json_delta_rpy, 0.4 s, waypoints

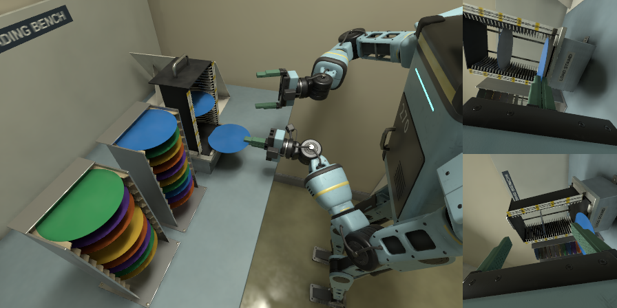R 505 -142 260, 93 37 0, 0 0 -100, 110. L 512 -18 139, 100 0 0, 0 0 -100, 0. Base. Camera 361 543 694, 24 -64 -73, -95 -31 -4

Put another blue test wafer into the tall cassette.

{"right": {"position": {"x": -0.1, "y": 0.3, "z": -0.4}}, "left": {"position": {"x": 72.0, "y": -2.7, "z": -1.4}, "rotation": {"roll": -0.1, "pitch": 0.1, "yaw": -0.3}}}
